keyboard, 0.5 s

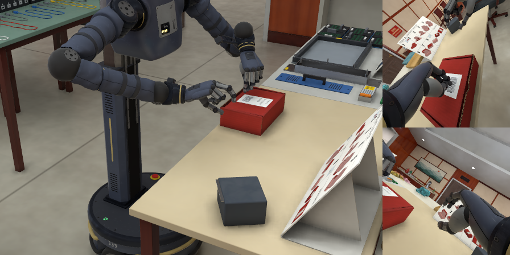R 122 673 1460, 79 62 -5, 62 -79 -4, 45, tips 15 17 125, 24 77 125, 6 77 125, -10 40 66, -21 39 60. L 216 719 1700, 3 99 -14, -20 15 97, 0, tips 16 -57 116, 24 -50 123, 5 -44 117, -10 -42 59, -22 -41 53. Base. Camera 1624, 1 46 89, 100 -1 0

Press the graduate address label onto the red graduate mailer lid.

R> z17 middle 0 1 0 L> d67 r27 w70 k2 q3 l1 z63 thumb 0 12 -1 index -3 -10 -2 middle 0 -9 0 ring -1 -2 2 little 0 0 4
